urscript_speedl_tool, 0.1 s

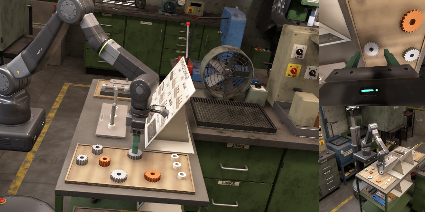R 5 677 1149, 0 100 0, -5 0 -100, 72. Base. Camera 737, 5 41 91, 99 -13 0

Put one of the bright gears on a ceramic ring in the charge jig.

speedl(in_tool([0.001, 0.000, 0.016, 0.00, 0.00, 0.00]), a=5)
rq_move(88)
set_base([0.000, 0.000, 0.00])
